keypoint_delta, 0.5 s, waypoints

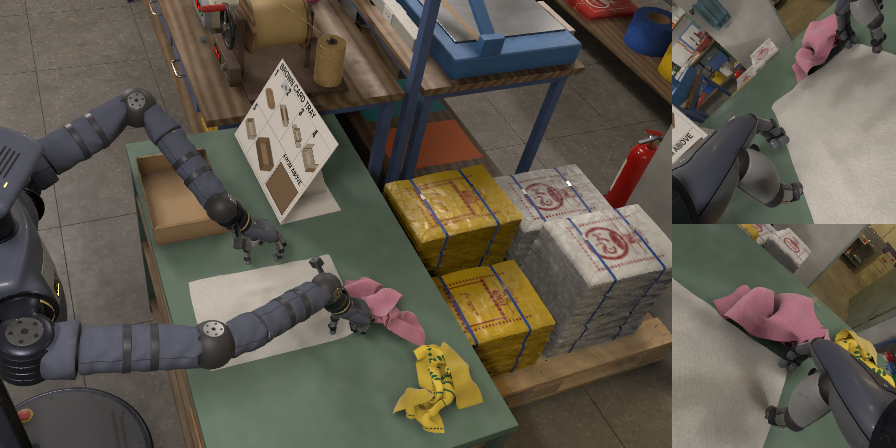R 183 1409 1011, -10 99 -3, 93 11 36, 56, tips 15 11 124, 24 82 125, 6 83 125, -10 40 67, -21 39 60. L -41 1363 1181, 0 100 0, -94 0 -34, 56, tips 15 -11 124, 24 -82 125, 6 -82 125, -10 -40 66, -22 -39 60. Base. Camera 2270, 8 72 69, 99 -11 0

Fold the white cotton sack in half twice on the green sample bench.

R452463483504503501512498505t500500500i500501500m500500500r500500500l500500500 L500500500495499498504499501t500500500i500500500m500500500r500500500l500500500
